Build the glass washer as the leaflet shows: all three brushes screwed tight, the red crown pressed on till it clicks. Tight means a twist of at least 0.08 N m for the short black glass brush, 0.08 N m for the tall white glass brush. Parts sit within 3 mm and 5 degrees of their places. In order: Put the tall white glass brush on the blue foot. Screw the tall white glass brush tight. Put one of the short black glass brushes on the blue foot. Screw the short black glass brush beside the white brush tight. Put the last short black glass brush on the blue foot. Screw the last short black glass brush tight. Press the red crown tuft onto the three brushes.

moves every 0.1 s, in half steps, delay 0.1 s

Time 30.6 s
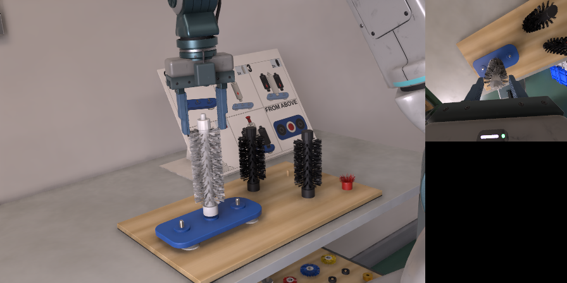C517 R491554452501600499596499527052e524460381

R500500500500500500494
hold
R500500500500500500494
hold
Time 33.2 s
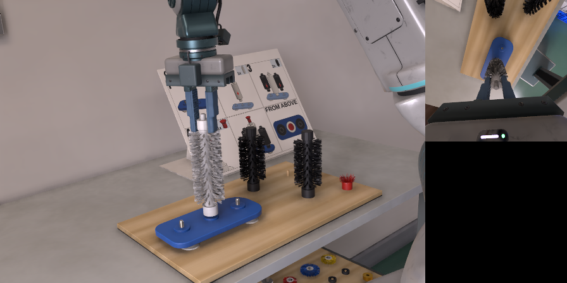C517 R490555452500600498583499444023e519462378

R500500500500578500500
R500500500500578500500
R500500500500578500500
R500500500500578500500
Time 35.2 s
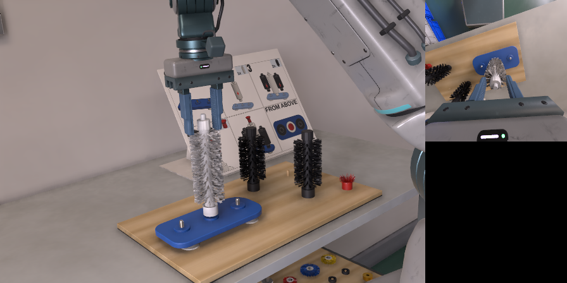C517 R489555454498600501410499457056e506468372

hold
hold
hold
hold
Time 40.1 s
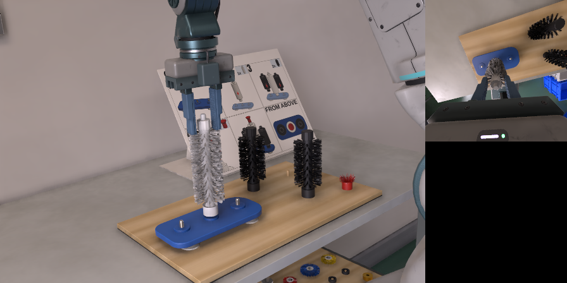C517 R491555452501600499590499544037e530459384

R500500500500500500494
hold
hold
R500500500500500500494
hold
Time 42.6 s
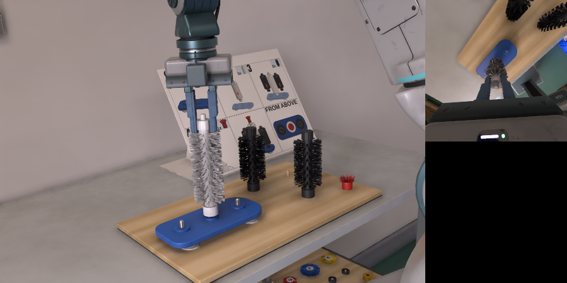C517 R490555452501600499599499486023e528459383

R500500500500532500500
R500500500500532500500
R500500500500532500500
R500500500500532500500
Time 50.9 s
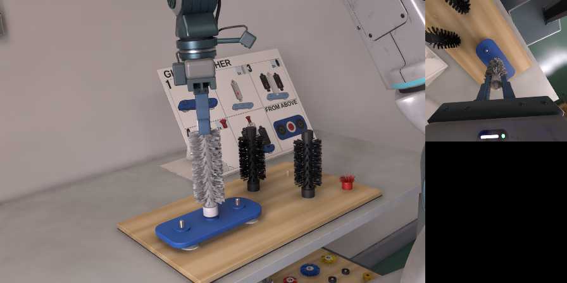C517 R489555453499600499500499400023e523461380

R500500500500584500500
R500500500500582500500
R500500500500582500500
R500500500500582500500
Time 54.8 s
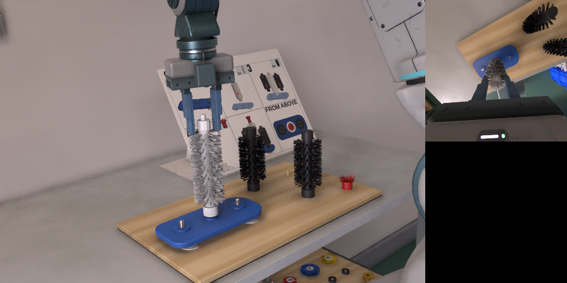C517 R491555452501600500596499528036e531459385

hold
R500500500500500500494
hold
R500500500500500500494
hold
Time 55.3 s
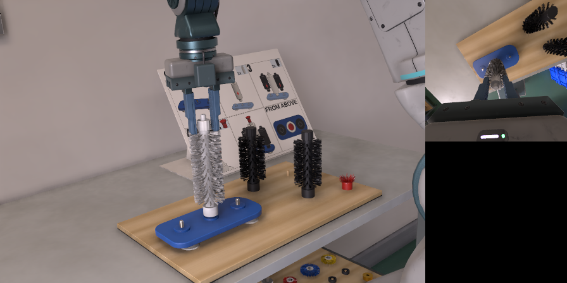C517 R491555452501600500596499528025e530459385

R500500500500500500494
hold
hold
hold
R500500500500500500494
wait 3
R502500499500512500500
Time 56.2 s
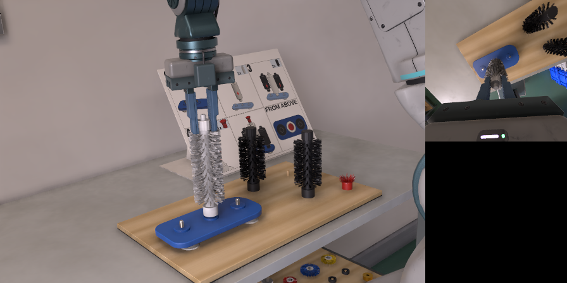C517 R491555452501600500596499528023e530459385

R502500499500544500500
R500500500500570500500
R500500500500582500500
R502500499500582500500
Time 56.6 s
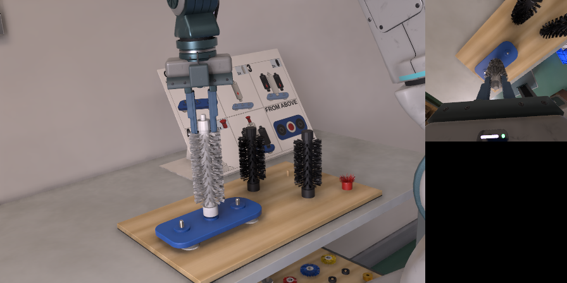C517 R490555452501600499599499486023e529459384

R500500500500582500500
R500500500500582500500
R502500499500584500500
R499500498500584500500
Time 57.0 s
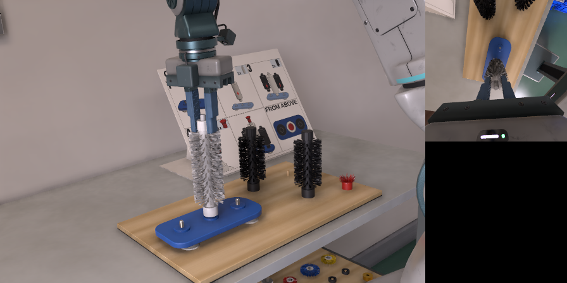C517 R490555452501600499574499433023e526460382

R499500498500582500500
R500500500500582500500
R500500500500582500500
R499500498500582500500
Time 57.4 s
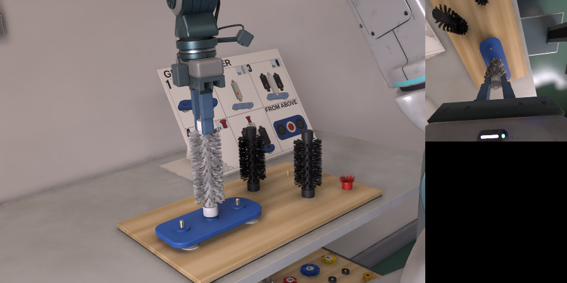C517 R489555452500600499530499405023e524460381

R499500498500582500500
R500500500500584500500
R500500500500584500500
R500500500500582500500
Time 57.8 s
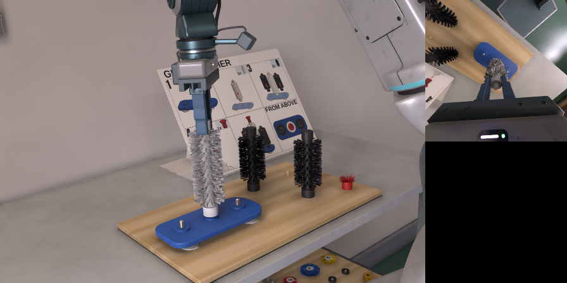C517 R489555453499600499471499404023e521461379

R500500500500582500500
R500500500500582500500
R500500500500582500500
R500500500500566500500
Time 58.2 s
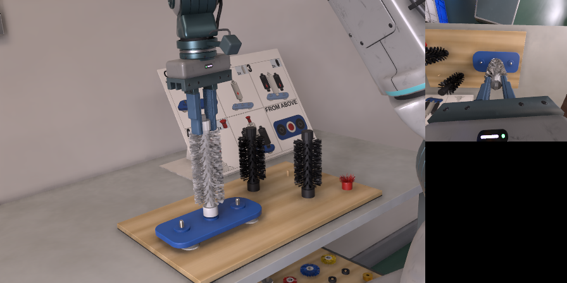C517 R489555454499600500418499443023e516463377

R500500500500546500500
R500502500500534500500
R500502500500530500500
R500500500500520500500
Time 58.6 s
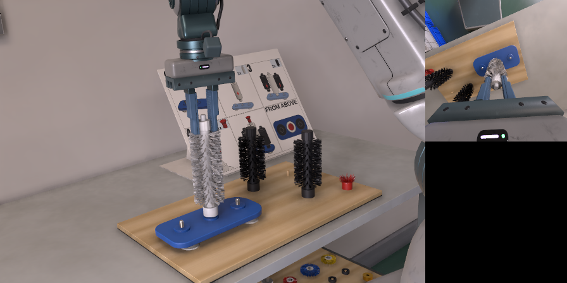C517 R489555454498600500405499469023e512465375

hold
R500500500502502499500
hold
hold
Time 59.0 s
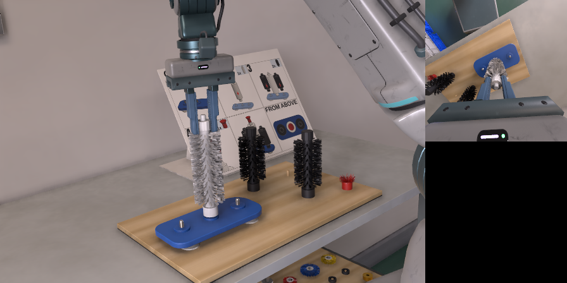C517 R489555454499600500404499473023e509466373

R500500500500500500515
R500500500500500500513
hold
hold
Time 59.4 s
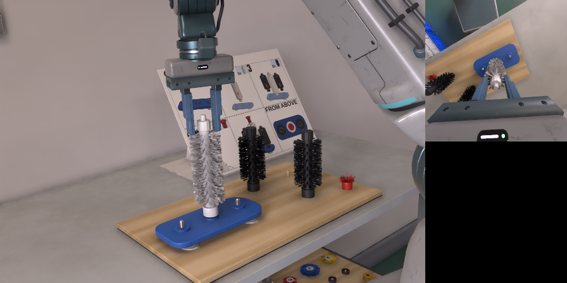C517 R489555454499600500404499473036e509467373

hold
R500500500500486500500
R502500499500440500500
R502500501500398500500
R501500502500378500500
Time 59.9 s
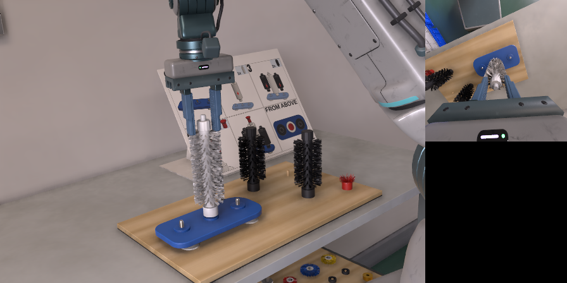C517 R489555454499600500415499447036e513465375

R499500502500376500500
R500500500500532500500
R502500499500582500500
hold
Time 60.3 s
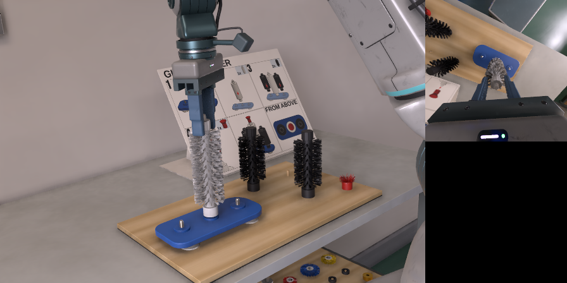C517 R489555454499600500446499416036e516463377

hold
hold
R500500500500504500520
R500500500500506500500
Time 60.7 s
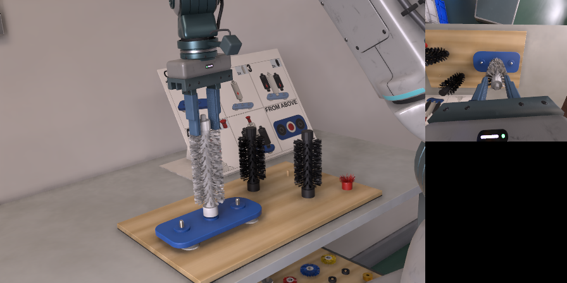C517 R489555454499600500427499432037e514464375

R500500500500508500500
R500500500500508500500
R500500500500508500500
R500500500500508500500
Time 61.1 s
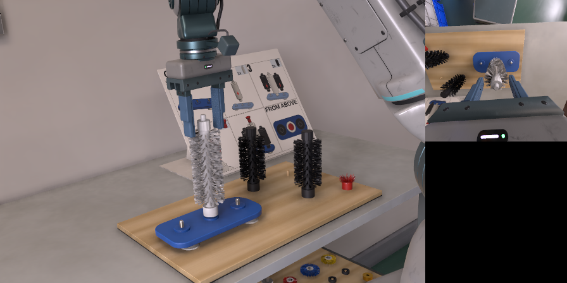C517 R489555454499600500423499436056e513464375

R500500500500510500500
R502500499500510500500
R502500499500508500500
hold
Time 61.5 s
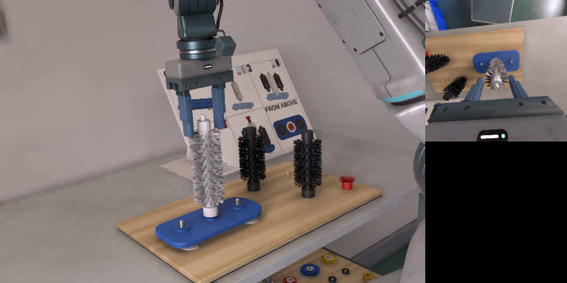C517 R489555454499600500419499441056e513465375

hold
hold
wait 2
R500500500500478500500
R500500500500434500500
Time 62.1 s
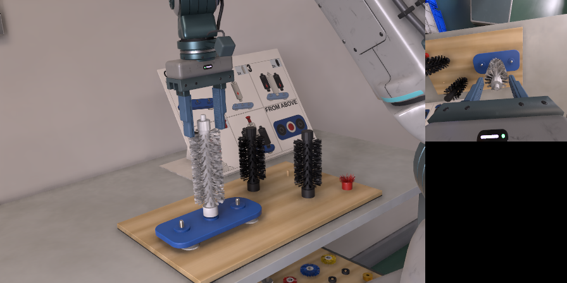C517 R489555454499600500419499442056e513464375

R501500502500396500500
R501500502500382500500
R498498501500380500500
R499498498500380500500
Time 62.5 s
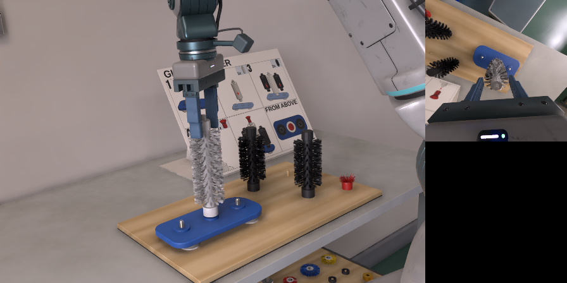C517 R489555453499600499478499402056e519462378

R500498500500380500500
R500500500500380500500
R498500501500380500500
R500500500500380500500
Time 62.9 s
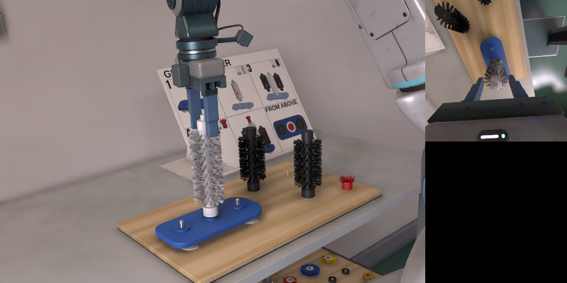C517 R489555452500600499551499414056e524460381

R501500502500380500500
R500500500500380500500
R500500500500380500500
R500500500500402500500
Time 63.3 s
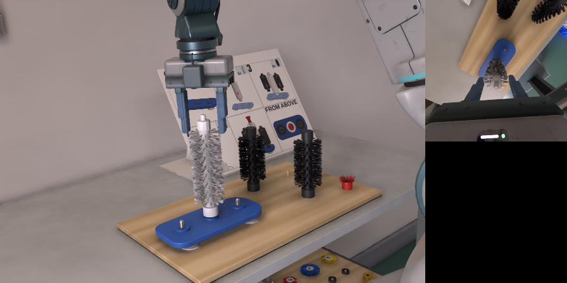C517 R490555452501600500600499494056e530459384

R500500500500448500500
R500500500
hold
hold
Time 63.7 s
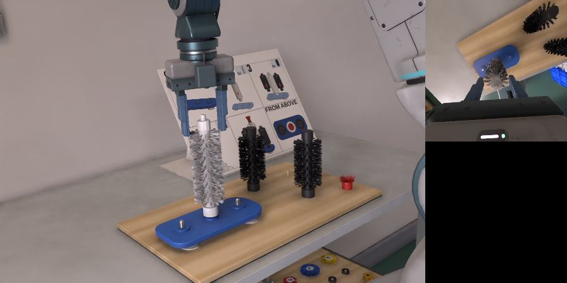C517 R491555452501600500596499528056e531459384

hold
hold
R500500500500500500494
hold
R500500500500500500494
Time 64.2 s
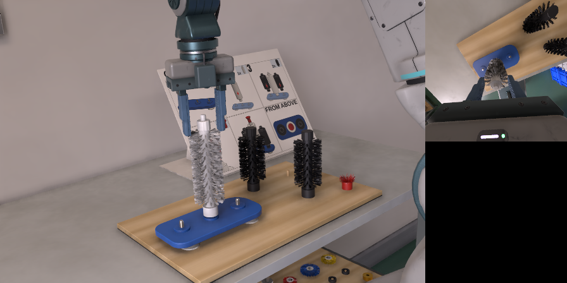C517 R491555452501600500596499527051e531459384

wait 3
R500500500500500500494
hold
hold
R500500500500500500514
R500500500500500500506
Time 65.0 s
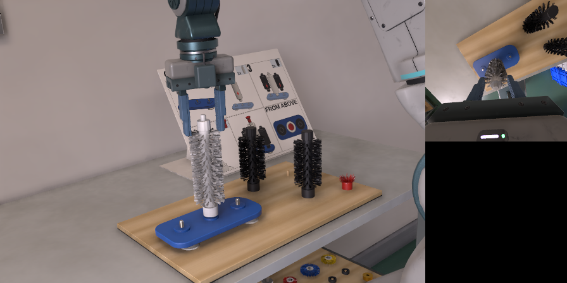C517 R491555452501600500596499527055e531459385

hold
hold
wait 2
R500500500500478500500
R500500500500430500500
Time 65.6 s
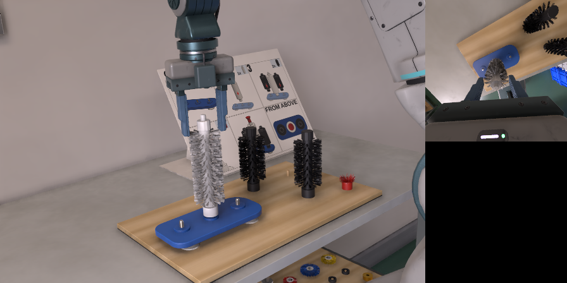C517 R491555452501600500596499529056e531459385

R500500500500392500500
R502500499500378500500
R500500500500376500500
R500500500500376500500
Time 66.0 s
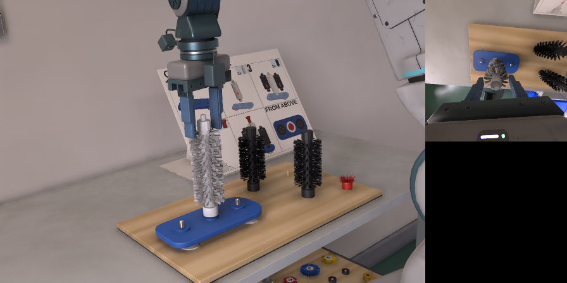C517 R491555453500600501551499586056e534458387

R501500502500374500500
R500500500500398500500
R500500500500444500500
hold
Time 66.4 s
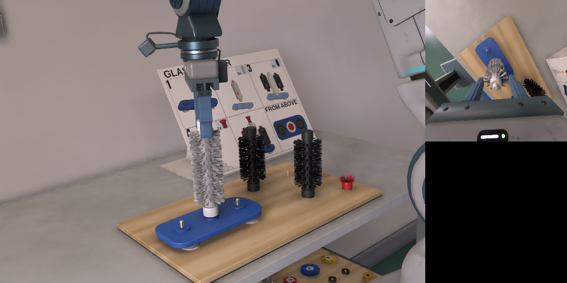C517 R491555454500600501475499597056e537458389

R499500498
hold
hold
hold
R500500500500500500494
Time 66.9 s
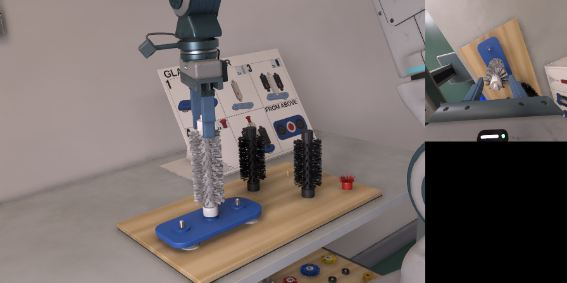C517 R491555454500600501472499596056e537458389

hold
R500500500500500500494
hold
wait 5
R500500500500500500515
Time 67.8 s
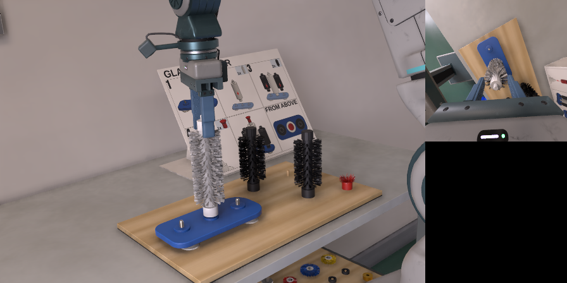C517 R491555454500600501472499596051e537458389

R500500500500500500506
R500500500500500500494
hold
hold
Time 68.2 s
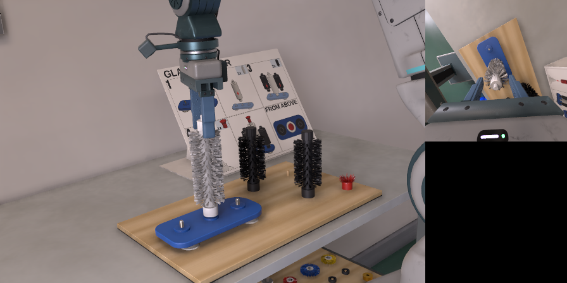C517 R491555454500600501472499596060e537458389

R500500500500500500496
hold
hold
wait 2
R502500499500478500500
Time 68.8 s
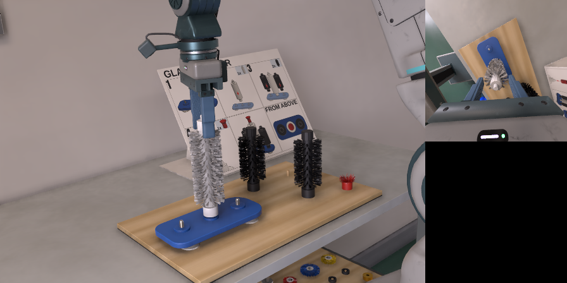C517 R491555454500600501472499596056e537458389

R502500499500432500500
R500500500500396500500
R501500502500382500500
R501500502500400500500
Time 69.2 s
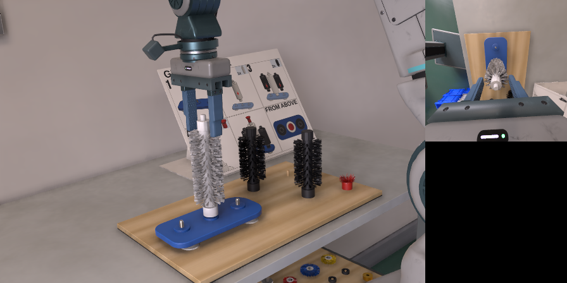C517 R490555455499600501428499569056e538458391

R502498499500446500500
R499498498500484500500
hold
hold
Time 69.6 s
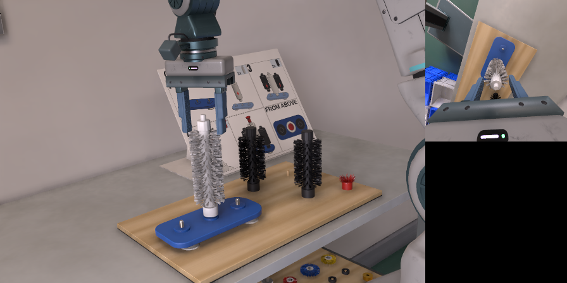C517 R490555455499600500409499540056e539459392

hold
R500500500500500500494
hold
R500500500500500500494
hold
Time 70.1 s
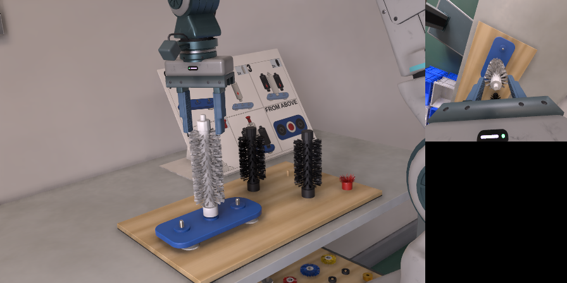C517 R490555455500600500409500541051e539459392

R500500500500500500494
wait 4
R500500500500516500500
R500500500500546500500
R500500500500570500500
R500500500500580500504
